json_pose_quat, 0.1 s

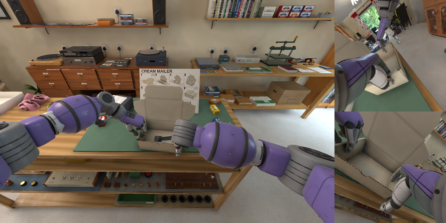R 509 -50 902, 1 -1 -100, 99 -12 1, 51, tips 15 2 124, 15 92 125, 7 43 73, -10 41 66. L 564 133 904, 1 -11 -99, 0 99 -11, 0, tips 15 -40 123, 16 -58 124, 6 -45 63, -10 -43 55. Base. Head 0 38. Camera 151 0 1373, 79 0 -61, 0 -100 0
{"right": {"position": [0.509, -0.050, 0.902], "rotation": [0.008, 0.747, 0.665, -0.002], "gripper": 0.051, "thumb": [0.015, 0.002, 0.124], "index": [0.015, 0.092, 0.125], "middle": [0.007, 0.043, 0.073], "ring": [-0.010, 0.041, 0.066]}, "left": {"position": [0.564, 0.133, 0.904], "rotation": [0.004, 0.000, 0.998, -0.055], "gripper": 0.000, "thumb": [0.015, -0.040, 0.123], "index": [0.016, -0.058, 0.124], "middle": [0.006, -0.045, 0.063], "ring": [-0.010, -0.043, 0.055]}, "base": [0.000, 0.000, 0.000], "head": [0.001, 0.664]}

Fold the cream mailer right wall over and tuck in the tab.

{"right": {"position": [0.507, -0.052, 0.887], "rotation": [-0.006, 0.747, 0.664, -0.015], "thumb": [0.015, 0.003, 0.125], "index": [0.014, 0.092, 0.125], "middle": [0.006, 0.044, 0.075], "ring": [-0.010, 0.041, 0.065]}, "left": {"position": [0.564, 0.136, 0.899], "rotation": [0.001, 0.001, 0.999, -0.053], "thumb": [0.020, -0.072, 0.106], "index": [0.025, -0.017, 0.096], "ring": [-0.010, -0.042, 0.056]}, "head": [-0.001, 0.664]}
